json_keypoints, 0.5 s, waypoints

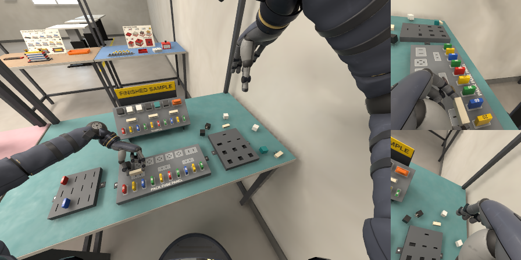R 495 -123 399, 0 0 -100, 100 0 0, 96, tips 15 -12 123, 21 106 124, 4 106 125, -13 107 122, -28 104 102. L 389 242 64, -68 -26 -68, -33 94 -3, 27, tips 15 -18 124, 16 -74 125, 6 -45 62, -10 -43 56, -22 -41 51. Base. Head 0 45. Camera 132 0 552, 71 0 -71, 0 -100 0
{"right": {"points": [494.9, -123.2, 518.8, 436.8, -123.3, 398.9, 552.8, -123.3, 398.8], "thumb": [14.9, -12.0, 123.1], "index": [21.1, 105.7, 124.2], "middle": [4.0, 106.2, 125.3], "ring": [-12.5, 106.7, 121.6], "little": [-28.2, 104.4, 102.2]}, "left": {"points": [470.9, 273.6, 146.4, 381.6, 264.1, 63.5, 397.0, 220.2, 65.0], "thumb": [14.6, -18.0, 124.1], "index": [15.7, -73.6, 125.3], "middle": [6.2, -45.5, 62.4], "ring": [-10.4, -42.9, 56.4], "little": [-21.7, -41.3, 51.4]}, "base": [0.0, 0.0, 0.000], "head": [0.002, 0.786]}

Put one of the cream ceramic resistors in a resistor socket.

{"right": {"points": [494.6, -123.7, 518.9, 436.6, -123.7, 398.9, 552.6, -123.7, 398.9], "thumb": [14.9, -11.9, 123.1]}, "left": {"points": [471.3, 273.6, 140.7, 384.9, 257.7, 57.4, 395.3, 228.0, 58.3], "thumb": [16.2, -32.6, 122.1], "index": [17.1, -59.7, 122.4], "middle": [6.2, -45.5, 62.3], "ring": [-10.6, -43.1, 56.1], "little": [-21.3, -41.3, 51.4]}}
